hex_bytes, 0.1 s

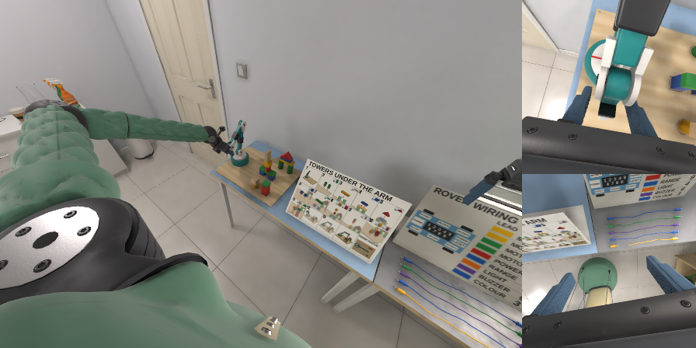R 572 356 239, 0 100 0, 84 0 -55, 110. L -198 657 859, 34 85 41, 78 0 -63, 52. Base. Head 33 44. Camera 1513, 0 70 71, 100 0 0

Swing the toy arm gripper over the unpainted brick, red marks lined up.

800800800800800800000800800800800800800874800800800800800
